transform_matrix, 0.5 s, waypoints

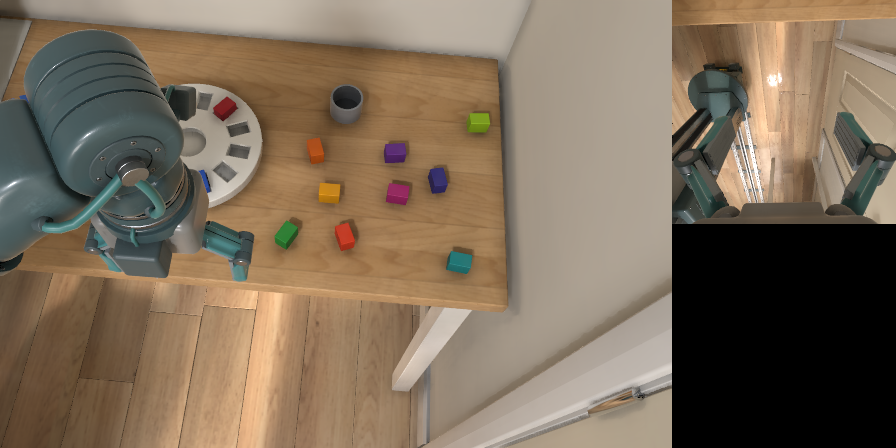R 382 -508 281, 0 0 -100, 0 -100 0, 96. Base. Camera 186 -641 801, 43 -1 -90, 7 -100 4
matrix: 1.000 0.000 0.000 0.382 0.000 -1.000 0.000 -0.508 0.000 0.000 -1.000 0.281; gripper: 0.096
base: 0.000 0.000 0.000

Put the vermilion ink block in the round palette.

matrix: 0.829 -0.559 -0.001 0.483 -0.559 -0.829 -0.003 -0.601 0.000 0.003 -1.000 0.194; gripper: 0.048
